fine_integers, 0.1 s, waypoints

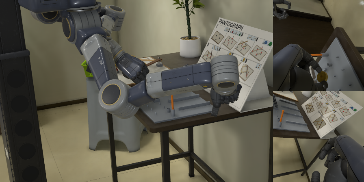R 359 -523 133, 6 30 -95, 70 67 26, 16, tips 18 25 107, 17 68 108, 6 43 74, -10 40 66, -22 39 60. L 323 -128 97, 59 1 -80, -3 100 0, 10, tips 15 -28 124, 15 -62 126, 7 -45 64, -10 -42 56, -22 -41 51. Base. Camera -366 -1539 629, 40 86 -33, 90 -44 -6
35946,-52285,13303,-11661,-28122,-4729,1574,1763,2499,10668,1734,6831,10829,574,4316,7430,-983,3975,6558,-2169,3857,6003,32278,-12809,9708,-318,25061,91,1044,1529,-2790,12414,1522,-6209,12579,688,-4460,6354,-971,-4177,5619,-2177,-4094,5123,0,0,0

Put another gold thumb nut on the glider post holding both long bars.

35958,-52253,13337,-11662,-28134,-4705,1615,1758,2394,10669,1731,6828,10823,571,4318,7442,-991,3994,6388,-2157,3983,5869,38040,-4612,9944,-2791,26038,670,0,1680,-4262,12018,1718,-4865,12159,685,-4459,6343,-1026,-4276,5571,-2137,-4081,5169,-10,-52,-4
